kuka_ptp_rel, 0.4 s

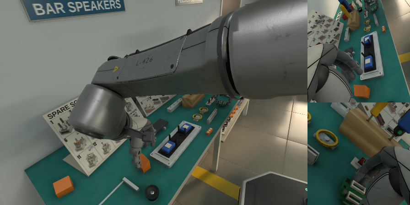R joints 1 34 -40 133 -5 -85 54, 458 -212 21, 4 0 -100, 100 -5 4, 41, tips 14 22 134, 26 78 136, 7 79 135, -11 44 64. L joints 83 89 -96 88 144 -63 -81, 566 486 218, 0 0 -100, -21 98 0, 66, tips 12 -10 134, 26 -92 135, 7 -92 135, -11 -44 71. Torso joints 704. Base. Camera 347 744 565, 48 -73 -49, -86 -49 -11

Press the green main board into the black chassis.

R: PTP_REL {A1 0.84, A2 -0.05, A3 0.42, A4 1.65, A5 0.83, A6 -2.28, A7 -0.33}
R: GRIP(26.1)
L: GRIP(66.4)
